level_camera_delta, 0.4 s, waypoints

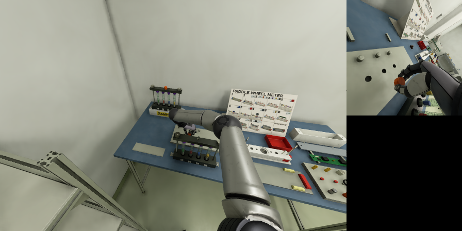R 104 574 502, 0 100 0, 100 0 7, 16, tips 12 25 104, 21 52 105, 5 53 105, -8 34 49. Base. Head -24 40. Camera 1511, 0 64 77, 100 0 0

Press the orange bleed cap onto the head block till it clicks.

R502428483500461500485t504524491i497488495m499489495r500501499
